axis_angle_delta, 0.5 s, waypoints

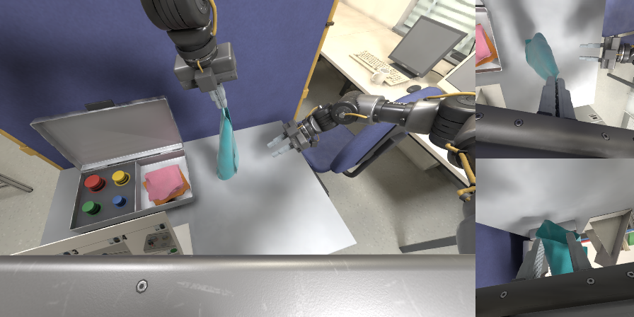R 527 -134 127, -21 79 -58, -97 -26 0, 35. L 473 39 390, 15 -21 -97, 1 -98 21, 2. Base. Head 0 56. Camera 121 0 673, 56 0 -83, 0 -100 0

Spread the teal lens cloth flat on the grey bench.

left position: 0.0 0.0 0.0; rotation: 0.27 -0.27 -0.92 0.1; gripper: 0.0
base: 0.0 0.0 0.0
